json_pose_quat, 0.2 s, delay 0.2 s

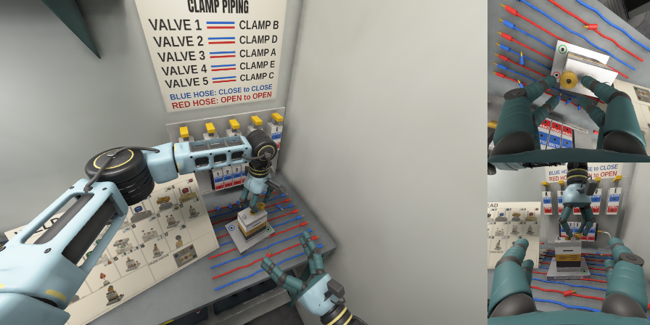R 357 -65 1011, 77 64 7, 64 -77 0, 112, tips 19 -66 131, 19 66 131, -19 66 131, -19 -66 131. L 508 29 1007, 0 0 -100, -83 56 0, 35, tips 19 25 131, 19 -26 131, -19 -23 131, -19 23 131. Base. Camera 138 13 1467, 77 12 -62, 16 -99 0
{"right": {"position": [0.357, -0.065, 1.011], "rotation": [0.250, -0.642, -0.233, -0.687], "gripper": 0.112, "thumb": [0.019, -0.066, 0.131], "index": [0.019, 0.066, 0.131], "middle": [-0.019, 0.066, 0.131], "ring": [-0.019, -0.066, 0.131]}, "left": {"position": [0.508, 0.029, 1.007], "rotation": [0.001, 0.471, -0.882, -0.001], "gripper": 0.035, "thumb": [0.019, 0.025, 0.131], "index": [0.019, -0.026, 0.131], "middle": [-0.019, -0.023, 0.131], "ring": [-0.019, 0.023, 0.131]}, "base": [0.000, 0.000, 0.000]}

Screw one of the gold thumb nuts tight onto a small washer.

{"left": {"position": [0.507, 0.029, 1.010], "rotation": [-0.003, 0.498, -0.867, -0.001], "gripper": 0.033, "thumb": [0.019, 0.024, 0.132], "index": [0.019, -0.025, 0.131], "middle": [-0.019, -0.024, 0.131], "ring": [-0.019, 0.024, 0.131]}}
